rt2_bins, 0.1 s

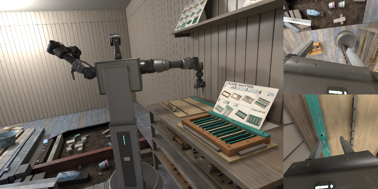R 331 -747 107, 0 1 -100, -36 93 1, 58. L 335 492 398, 0 0 -100, 0 -100 0, 110. Base. Camera -1311 -256 560, 97 7 -24, 4 -99 -11

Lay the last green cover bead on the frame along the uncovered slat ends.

0 135 123 122 128 128 124 120 128 128 128 128 128 128 0 128 128 128
